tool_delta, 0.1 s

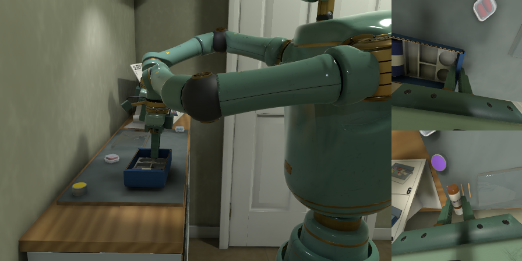R -200 273 1199, -23 95 19, 0 19 -98, 22. L -112 301 855, -7 100 -1, 3 1 100, 9. Base. Camera 349, 0 26 96, 100 -1 0

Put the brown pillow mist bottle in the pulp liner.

R500500500500500500494 L500500501500500500498 B500500500
